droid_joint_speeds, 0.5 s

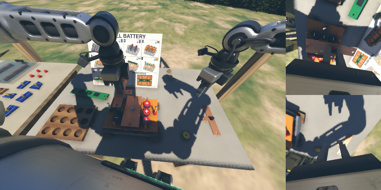R joints 112 35 -114 102 -74 76 12, 440 -140 146, 0 0 -100, 76 -65 0, 34. L joints 109 54 -103 127 100 -86 -6, 343 186 163, 0 1 -100, 97 22 0, 15. Torso joints 429. Base. Head 16 50. Camera 114 22 447, 61 18 -77, 28 -96 0

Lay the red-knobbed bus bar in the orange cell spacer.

[0.00, 0.00, 0.00, 0.00, 0.00, 0.00, 0.00, 0.69, -0.04, -0.74, 0.08, -0.11, 0.05, 0.15, 0.58, 0.94, -0.001, 0.000, 0.000, 0.000, 0.00, 0.00]
